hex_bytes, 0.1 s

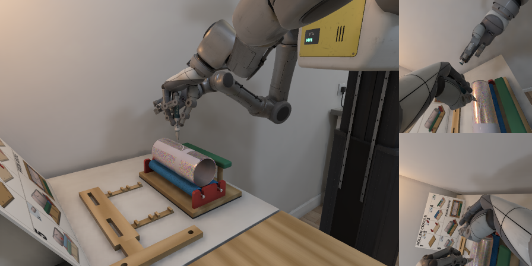R -114 141 776, -23 5 -97, -82 53 22, 4, tips 17 40 134, 26 60 135, 7 59 135, -11 46 60. L -57 165 678, -12 99 -9, 85 6 -53, 2, tips 17 -41 133, 26 -57 135, 6 -59 136, -11 -47 60. Base. Camera 351, 0 28 96, 100 -1 0

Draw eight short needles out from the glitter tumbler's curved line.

800800800800800800FFF80080080080080080080080080080080080081780E8048147C4801FFF800800800800800800800800800800800800800800800
